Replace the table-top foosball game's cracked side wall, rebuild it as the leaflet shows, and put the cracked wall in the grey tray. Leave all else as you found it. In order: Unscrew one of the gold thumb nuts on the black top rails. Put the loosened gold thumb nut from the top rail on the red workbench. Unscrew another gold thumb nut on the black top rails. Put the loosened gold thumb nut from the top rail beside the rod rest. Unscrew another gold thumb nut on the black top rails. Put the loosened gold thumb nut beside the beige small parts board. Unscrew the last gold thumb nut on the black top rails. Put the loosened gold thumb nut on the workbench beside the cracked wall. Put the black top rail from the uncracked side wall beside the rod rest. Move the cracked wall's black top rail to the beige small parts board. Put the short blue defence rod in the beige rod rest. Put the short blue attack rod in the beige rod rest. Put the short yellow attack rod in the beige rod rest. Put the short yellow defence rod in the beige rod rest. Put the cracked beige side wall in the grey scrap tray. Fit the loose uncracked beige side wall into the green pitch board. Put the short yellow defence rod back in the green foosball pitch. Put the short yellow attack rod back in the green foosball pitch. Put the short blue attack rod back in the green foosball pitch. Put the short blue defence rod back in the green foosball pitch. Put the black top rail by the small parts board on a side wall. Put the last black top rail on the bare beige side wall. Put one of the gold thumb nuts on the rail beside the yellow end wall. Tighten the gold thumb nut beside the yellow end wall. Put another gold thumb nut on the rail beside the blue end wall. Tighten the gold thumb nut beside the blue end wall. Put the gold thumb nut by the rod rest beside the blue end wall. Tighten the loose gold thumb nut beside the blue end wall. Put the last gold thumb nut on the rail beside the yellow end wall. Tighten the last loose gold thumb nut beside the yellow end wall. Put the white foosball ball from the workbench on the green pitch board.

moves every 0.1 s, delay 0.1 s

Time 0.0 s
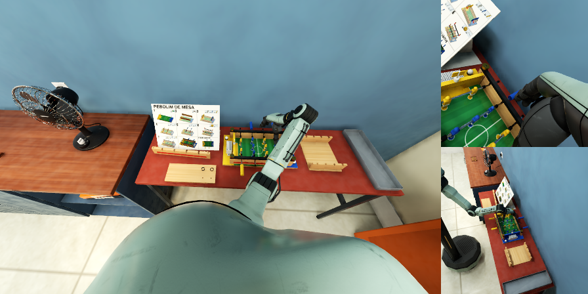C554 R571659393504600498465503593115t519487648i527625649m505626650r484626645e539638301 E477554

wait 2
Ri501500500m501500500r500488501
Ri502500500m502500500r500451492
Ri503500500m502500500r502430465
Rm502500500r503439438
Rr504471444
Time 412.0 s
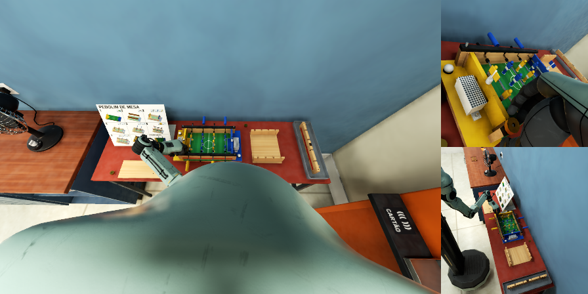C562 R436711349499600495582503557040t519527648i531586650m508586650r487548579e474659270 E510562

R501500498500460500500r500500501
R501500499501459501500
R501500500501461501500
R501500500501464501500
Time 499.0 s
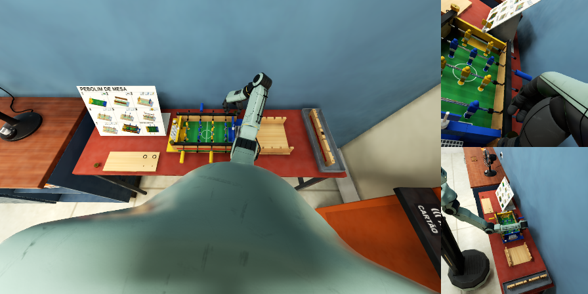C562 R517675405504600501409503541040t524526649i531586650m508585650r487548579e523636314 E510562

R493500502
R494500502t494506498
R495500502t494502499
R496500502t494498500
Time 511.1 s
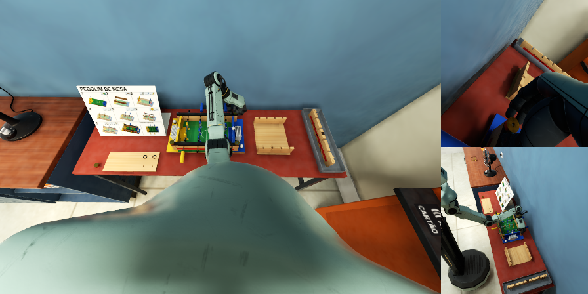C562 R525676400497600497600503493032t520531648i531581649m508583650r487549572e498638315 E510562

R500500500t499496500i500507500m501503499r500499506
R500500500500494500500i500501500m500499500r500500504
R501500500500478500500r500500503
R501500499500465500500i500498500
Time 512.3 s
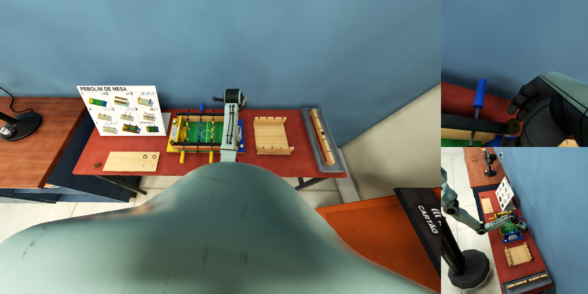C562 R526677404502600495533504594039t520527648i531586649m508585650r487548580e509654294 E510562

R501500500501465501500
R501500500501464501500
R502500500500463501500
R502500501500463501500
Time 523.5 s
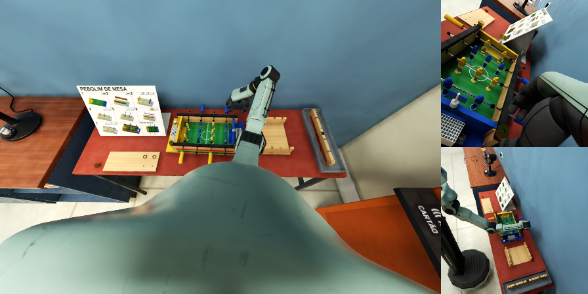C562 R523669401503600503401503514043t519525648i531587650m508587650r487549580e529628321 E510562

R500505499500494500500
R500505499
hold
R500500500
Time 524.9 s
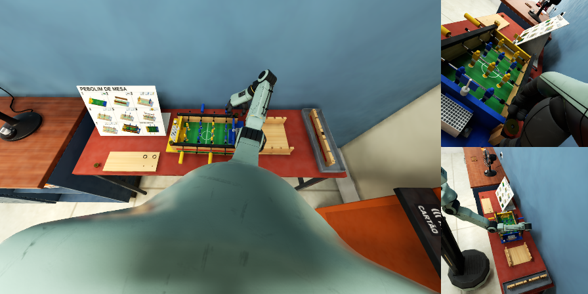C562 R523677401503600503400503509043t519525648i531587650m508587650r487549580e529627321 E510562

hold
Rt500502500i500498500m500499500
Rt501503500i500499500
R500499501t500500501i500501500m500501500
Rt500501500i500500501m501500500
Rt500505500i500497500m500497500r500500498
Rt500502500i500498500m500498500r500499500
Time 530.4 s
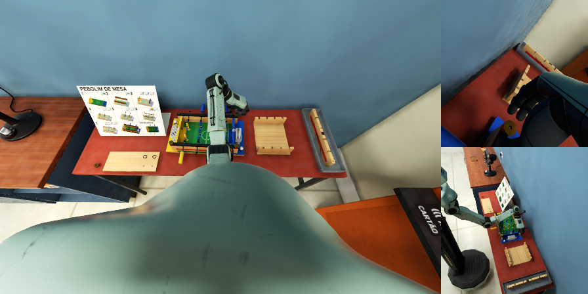C562 R526672397498600497600503502042t520525648i531587650m508587649r487548579e498642310 E510562

R463488494500485499500
R453490492500483499500
R449490491500482500500
R449492489499482500500
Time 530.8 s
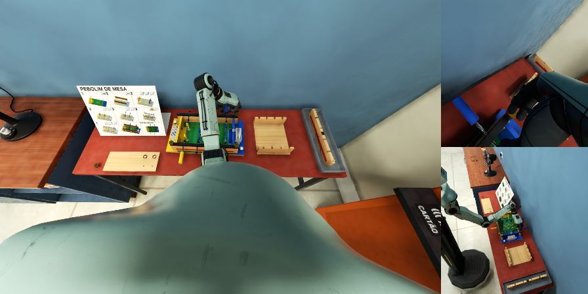C562 R509667394500600497597501526043t520525648i531587650m508587649r487548579e491646304 E510562

R450494487499482501500
R450496485500482501500
R450496484500482501500
R451497483500483501500
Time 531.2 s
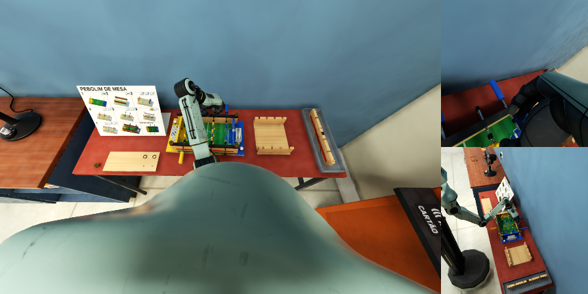C562 R487664389501600497586501552043t520525648i531587650m508587649r487548579e484650297 E510562

R451498483500483501500
R451499482499483500500
R451499483499482501500
R450500483499482501500
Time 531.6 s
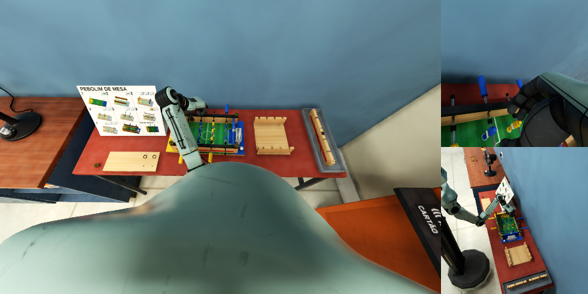C562 R465663382502600497569501573043t520525648i531587650m508587649r487548579e478652290 E510562

R451501482500482501500
R451501481500482501500
R451501479499482501500
R452502479499483501500
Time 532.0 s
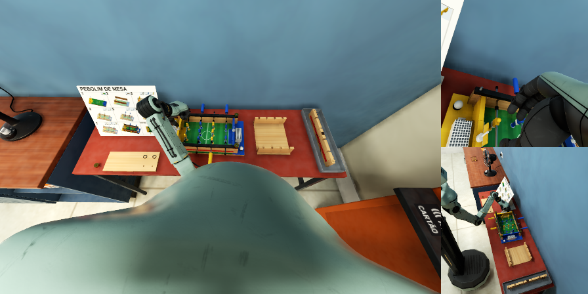C562 R443663375502600497546502589043t520525648i531587650m508587649r487548579e472653285 E510562

R452503479500482501500
R452504479500482501500
R452505479499482501500
R453505479499482501500
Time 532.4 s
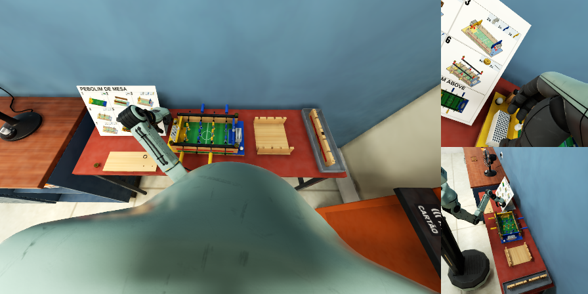C562 R424665367503600497524502597043t520525648i531587650m508587649r487548579e469654281 E510562

R454506478499482501500
R454506477500482501500
R453507479500483501500
R451509481499483501500
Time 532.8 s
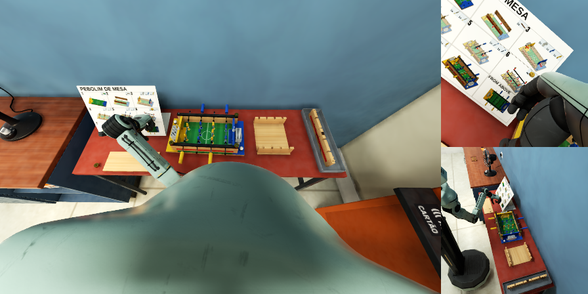C562 R400668356504600498493503600043t520525648i531587650m508587649r487548579e462653277 E510562

R451510482499482501500
R452511481500483501500
R453511481500484502500
R454512481499485502500
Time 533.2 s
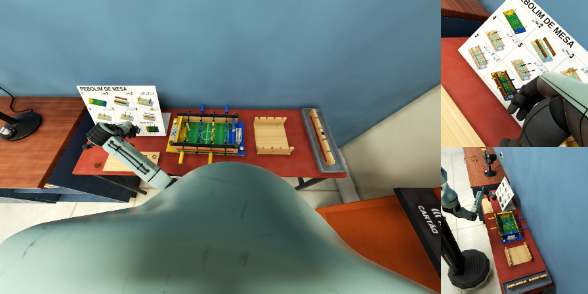C562 R377672348505600498467503594043t520525648i531587650m508587649r487548579e456649275 E510562

R454514481500485501500
R454516482500486501500
R453516481500486501500
R452515481500487501500
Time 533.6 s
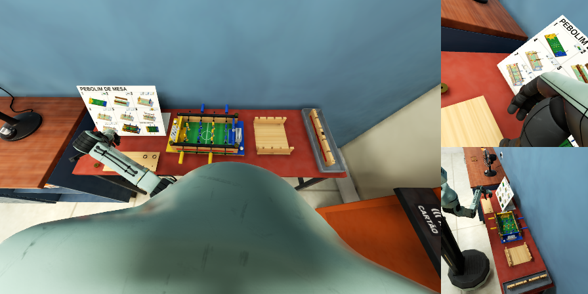C562 R356679340505600498447504584043t520525648i531587650m508587649r487548579e447644275 E510562

R453515482500488502500
R454515483500489502500
R457514484500490502500
R461512486501491502500
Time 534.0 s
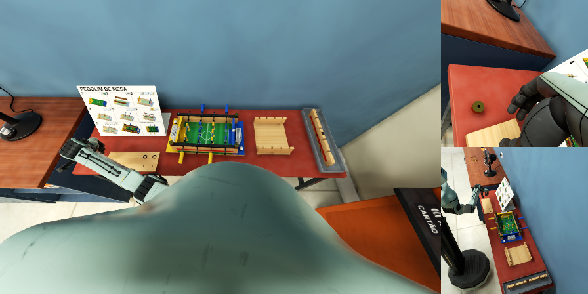C562 R335686331505600499432504573043t520525648i531587650m508587649r487548579e435634275 E510562

R470511489501493501500
R481510493500496501500
R490507497
hold
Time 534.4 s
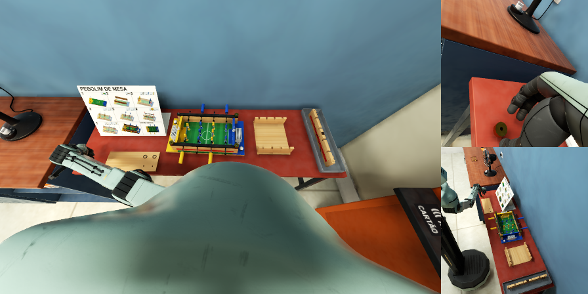C562 R323691327505600500425504566043t520525648i531587650m508587649r487548579e428626276 E510562

hold
R501499501500500501500
hold
hold
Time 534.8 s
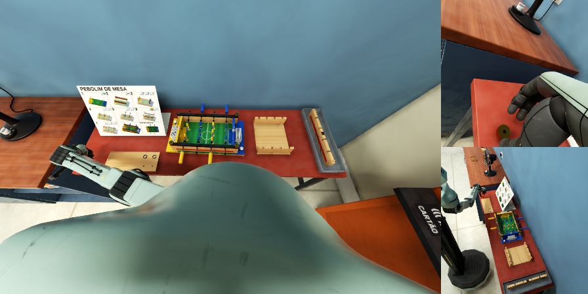C562 R322691327504600500425503567043t520525648i531587650m508587649r487548579e428626276 E510562

R500507500
R501515501
R501517501
R500514501
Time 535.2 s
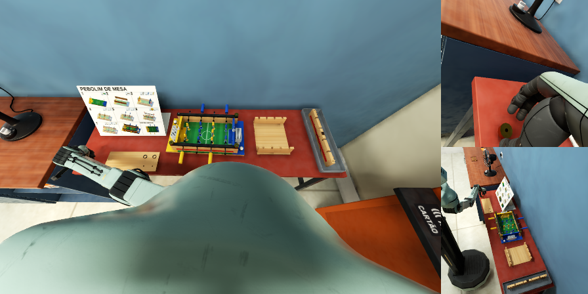C562 R322695327504600500425503567043t520525648i531587650m508587649r487548579e427625276 E510562

R500508500
hold
hold
Rt500502500i500498500m500498500
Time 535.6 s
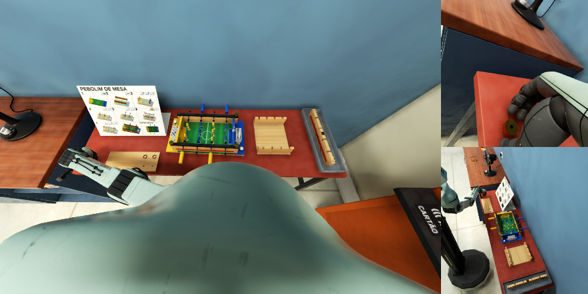C562 R322698327504600500425503567043t520525648i531587650m508587649r487548579e427625276 E510562

Rt500505500i500495500m500495500
Rt500509500i500491500m500492500
Rt500511500i500490500m500490500
Rt500510500i500490500m500490500
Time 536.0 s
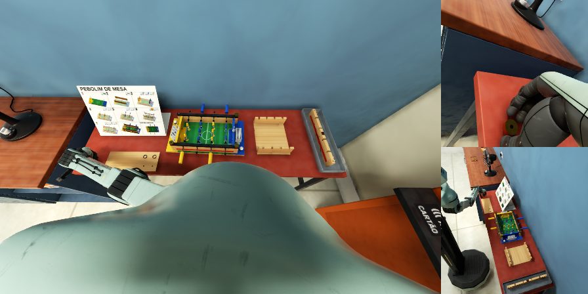C562 R322698327504600500425503567027t520533648i531579650m508579650r487548579e427625276 E510562

Rt500504500i499496500m500495500
Rt500498500i499500500m499500500
Rt500504499i499498499m500499499r500500499
Rt501510497i499495498m500496498r500500496
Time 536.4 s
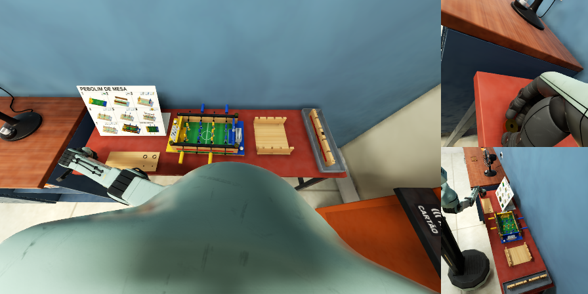C562 R322698327504600500425503567022t520535648i530576650m508576650r487548579e427625276 E510562

Rt501514496i499494498m500494497
Ri499494498r500500496
R501500500i499493499m499493498r500500497
Rt501512497i499493498r500500497
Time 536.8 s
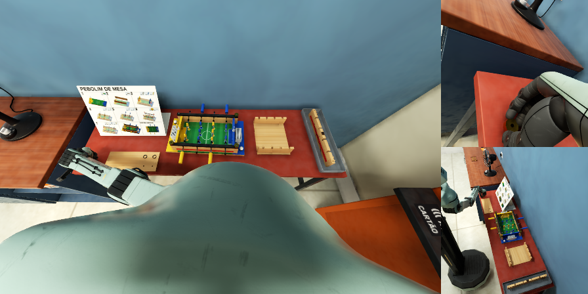C562 R323698327504600500425503567018t520538648i530575650m508575649r487548574e427625276 E510562

Rr500501497
R500500500r500501497
hold
Rr500501497
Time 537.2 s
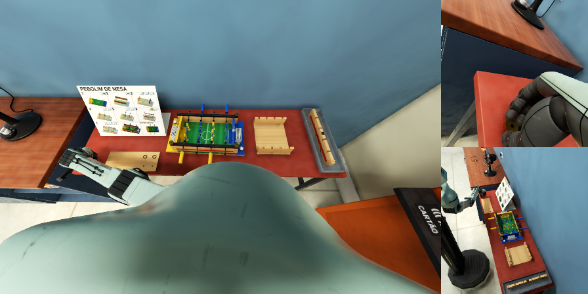C562 R323698327504600500425503567018t520537648i530574649m507574649r487549571e427625276 E510562

hold
hold
R500493500r500502498
R500486500
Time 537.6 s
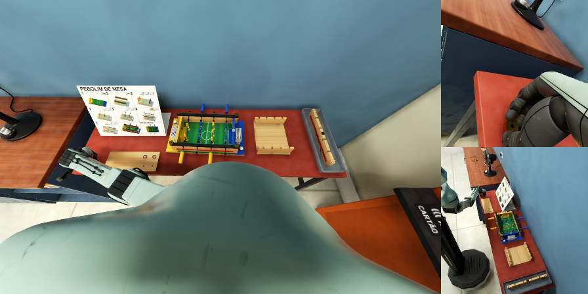C562 R323697327504600500425503567018t520537648i530574649m507574649r487551568e427625276 E510562

R500481499
R500482499
R500489499
hold
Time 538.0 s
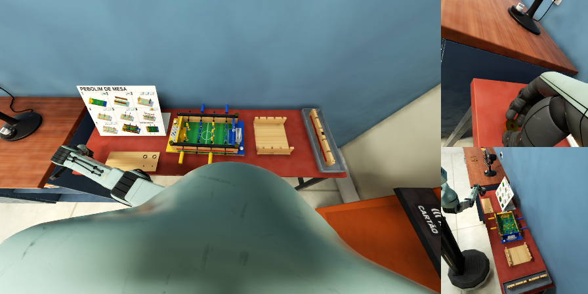C562 R322690327504600500425503567018t520537648i530574649m507574649r487552567e428627276 E510562

R500500500
hold
R500498500t500513497
R500489500
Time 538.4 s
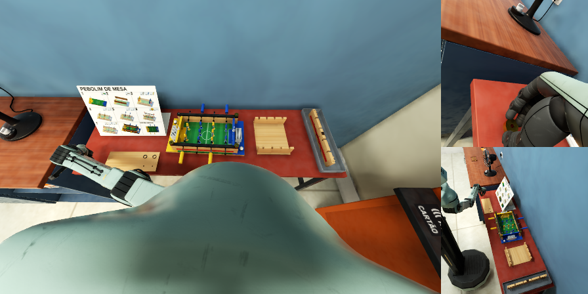C562 R323690327504600500425503567018t520537648i530574649m507574649r487552567e428627276 E510562

R500478500
R500464500
R501453501
R501446502
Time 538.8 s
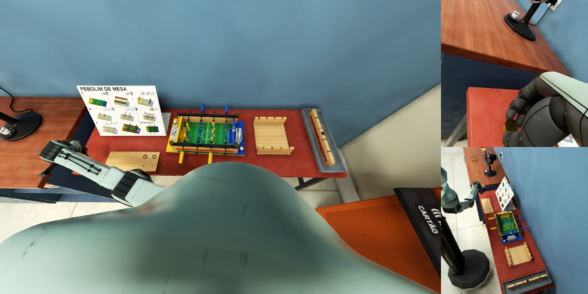C562 R323676327504600500425502567018t519537648i530575649m507573649r487552567e428627275 E510562

R502446504
R512453509500498499500
R524463516500496499500
R536478525499492500500
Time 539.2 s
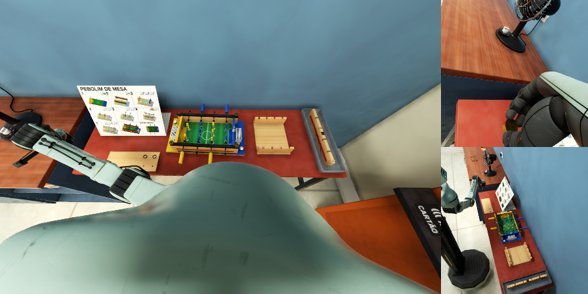C562 R326657330504600501424502565018t519537648i530575650m507573649r487552567e428625277 E510562

R543490530499488500500
R547498533500488499500
R546500533500489499500
R545501533499489499500
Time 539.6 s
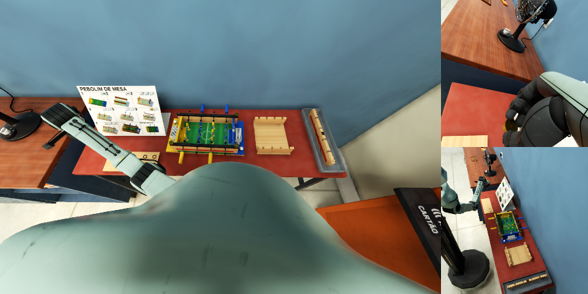C562 R346653344503600502414502550018t519537648i530575650m507573649r487552567e441634287 E510562

R544501533499489499500
R545501532499490500500
R546500531500490500500
R546500531500490499500
